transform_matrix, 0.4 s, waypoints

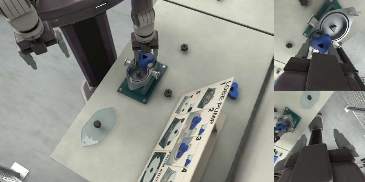R 318 -147 333, 0 0 -100, 0 -100 0, 94. L 300 173 128, 1 0 -100, -35 -94 0, 61. Base. Camera 852 -23 943, -46 11 -88, 38 92 -8
right matrix: 1.000 0.000 -0.002 0.318 0.000 -1.000 0.000 -0.147 -0.002 0.000 -1.000 0.333; gripper: 0.094
left matrix: 0.938 -0.346 0.005 0.300 -0.346 -0.938 0.000 0.173 0.005 -0.001 -1.000 0.128; gripper: 0.061
base: 0.000 0.000 0.000

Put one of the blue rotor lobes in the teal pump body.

right matrix: 1.000 0.000 -0.001 0.318 0.000 -1.000 0.000 -0.147 -0.001 0.000 -1.000 0.332
left matrix: 0.938 -0.347 0.005 0.300 -0.347 -0.938 -0.001 0.172 0.005 -0.001 -1.000 0.123; gripper: 0.052
base: 0.000 0.000 -0.001
